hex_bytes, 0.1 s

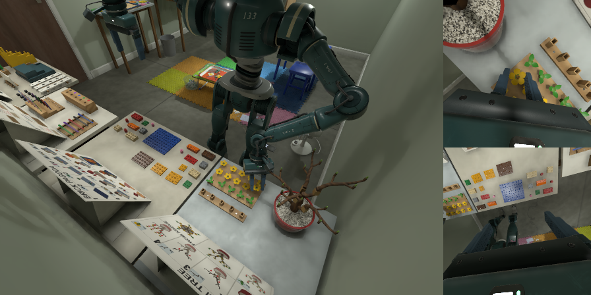R -332 325 741, 0 100 0, -83 0 56, 110. L 149 722 406, 3 88 -47, -100 0 -6, 31. Base. Camera 779, 0 76 65, 100 -1 0

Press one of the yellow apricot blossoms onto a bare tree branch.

80080080080080080000084A8096D7800800800C01800800800
